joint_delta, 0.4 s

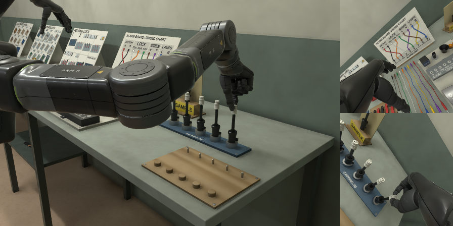R joints 104 69 -80 87 82 -67 -1, 585 -433 937, 4 -14 -99, 96 29 0, 2, tips 16 34 124, 16 57 126, 7 45 63, -10 43 56, -22 42 51. L joints 114 71 -56 108 87 -104 35, 438 361 1104, 0 0 -100, -100 0 0, 96, tips 15 12 123, 21 -106 124, 4 -106 125, -13 -107 122, -28 -104 102. Torso joints 178. Base. Camera -113 -926 1197, 64 70 -32, 74 -68 0

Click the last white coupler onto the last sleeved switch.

R493502498501499508499498t501513496i502486495m500500500r500500500l500500500 L500499500499499500500500 B500500500
